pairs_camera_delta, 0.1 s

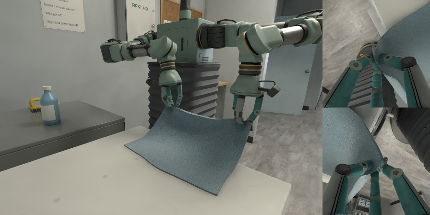R 50 -4 736, 14 98 12, 69 -18 70, 2, tips 0 -17 146, 2 1 147, -8 0 150. L 255 48 552, -1 97 26, -68 19 -70, 0, tips 0 15 146, 4 -2 148, -5 0 148. Camera 302, 1 -97 -26

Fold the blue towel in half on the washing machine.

R: position x=+0 y=+0 z=+0 grip=+13 thumb thumb_x=+0 thumb_y=+14 thumb_z=-6 index index_x=-20 index_y=-11 index_z=-15 middle middle_x=+27 middle_y=-11 middle_z=-17 | L: position x=+0 y=+0 z=+1 rotation rx=+0.2 ry=+0.0 rz=+0.1 grip=+45 thumb thumb_x=+0 thumb_y=-29 thumb_z=-19 index index_x=-39 index_y=+21 index_z=-40 middle middle_x=+39 middle_y=+20 middle_z=-40
